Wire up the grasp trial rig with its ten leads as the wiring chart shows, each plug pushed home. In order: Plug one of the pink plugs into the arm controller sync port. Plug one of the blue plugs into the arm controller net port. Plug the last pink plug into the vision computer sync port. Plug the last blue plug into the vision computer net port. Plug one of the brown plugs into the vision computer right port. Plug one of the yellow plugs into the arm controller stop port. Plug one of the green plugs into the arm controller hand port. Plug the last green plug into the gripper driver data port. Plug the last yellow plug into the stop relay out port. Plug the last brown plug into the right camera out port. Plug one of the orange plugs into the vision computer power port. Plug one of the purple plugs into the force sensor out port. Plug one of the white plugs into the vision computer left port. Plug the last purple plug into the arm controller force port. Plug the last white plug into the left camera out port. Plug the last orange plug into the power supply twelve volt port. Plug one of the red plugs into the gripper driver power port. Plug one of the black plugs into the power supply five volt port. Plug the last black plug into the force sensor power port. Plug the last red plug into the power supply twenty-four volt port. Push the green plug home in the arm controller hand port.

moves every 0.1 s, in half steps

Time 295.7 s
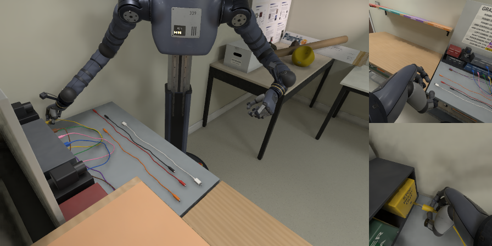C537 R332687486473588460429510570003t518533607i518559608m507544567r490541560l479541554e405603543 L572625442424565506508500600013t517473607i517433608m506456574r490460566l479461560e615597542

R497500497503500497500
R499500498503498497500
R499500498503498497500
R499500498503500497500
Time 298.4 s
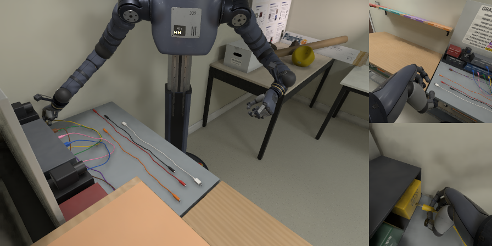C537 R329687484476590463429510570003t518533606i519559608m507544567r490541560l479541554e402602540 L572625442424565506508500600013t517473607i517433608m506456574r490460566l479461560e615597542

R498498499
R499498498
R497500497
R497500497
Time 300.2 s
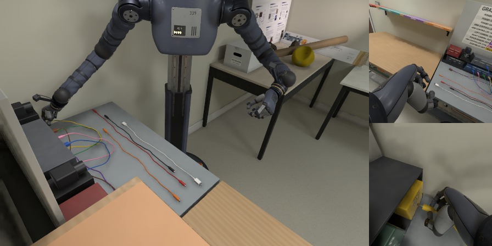C537 R329687483476590463429510570003t517534606i518559608m507545563r490543556l478542551e401603539 L572625442424565506508500600013t517473607i517433608m506456574r490460566l479461560e615597542

R499500498
Rt501507497i502492496
R497500497t501508496i502491495
Rt501510495i502490494
R497500495t502511495i502488494
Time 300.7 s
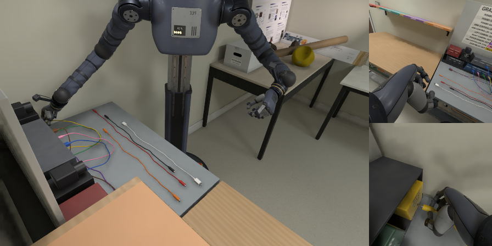C537 R328687483476590463429510570003t517534605i519558608m507545563r490543556l478542551e401603538 L572625442424565506508501600013t517473607i517433608m506456574r490460566l479461560e615597542

Rt502512494i502487493
hold
hold
R499498496
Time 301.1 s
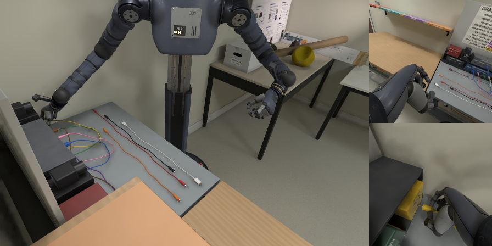C537 R328687483476590463429510570002t518534605i520558608m507545563r490543556l478542551e401603538 L572625442424565506508501600013t517473607i517433608m506456574r490460566l479461560e615597542

hold
R497498495
hold
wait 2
R497500495
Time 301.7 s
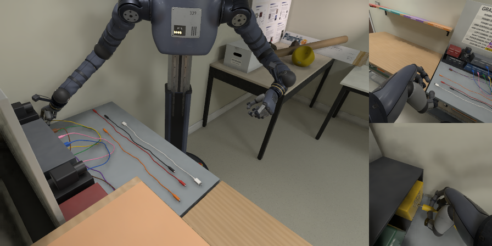C537 R328687483476590463429510570002t518534605i520558608m507545563r490543556l478542551e401603538 L572625442424565506508501600013t517473607i517433608m506456574r490460566l479461560e615597542

R495500495
R496498493
R496498493
R496498493
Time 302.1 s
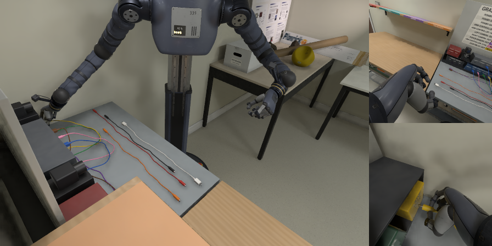C537 R328687482476590463429510570002t518534605i520558608m507545563r490543556l478542551e401603538 L572625442424565506508501600013t517473607i517433608m506456574r490460566l479461560e615597542

R496498493
R494498492
R494498492
R494498490
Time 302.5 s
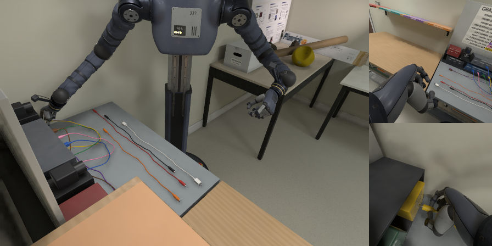C537 R327687482476590463429510570002t517534605i520558608m507545563r490543556l478542551e401603537 L573625442424565506508501600013t517473607i517433608m506456574r490460566l479461560e615597542

R492498490
R492496490
R491496489t503512494i501487492
hold
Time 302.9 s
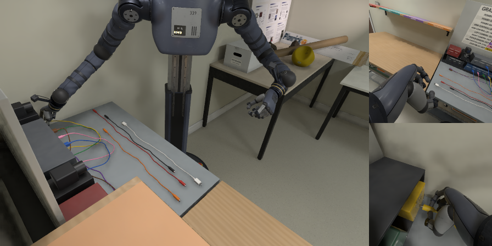C537 R327687482476590463429510570002t517534605i519558608m507545563r490543556l478542551e401603537 L573625442424565506508501600013t517473607i517433608m506456574r490460566l479461560e615597542

R491498489
R489498489
hold
R489498487
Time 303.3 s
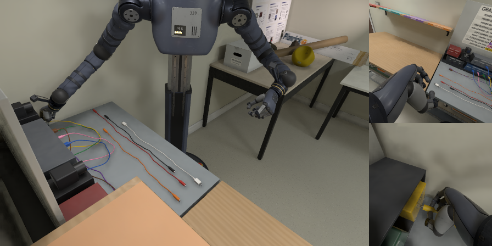C537 R327687481476590463429510570002t517534605i518558607m507545563r490543556l478542551e400603536 L573625442424565506508501600013t517473607i517433608m506456574r490460566l479461560e615597542

hold
R489496487
R489496487
R489496487
